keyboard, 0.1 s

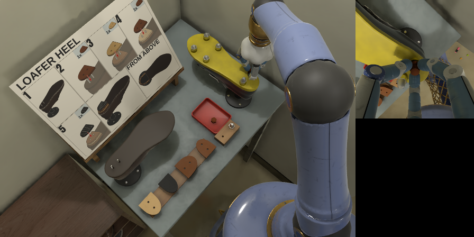R 175 847 519, 1 100 -1, 81 -1 -58, 12, tips 0 -13 147, 12 7 147, -13 7 147. Base. Camera 1008, -5 92 40, 100 5 0

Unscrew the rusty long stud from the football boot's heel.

> q2 x12
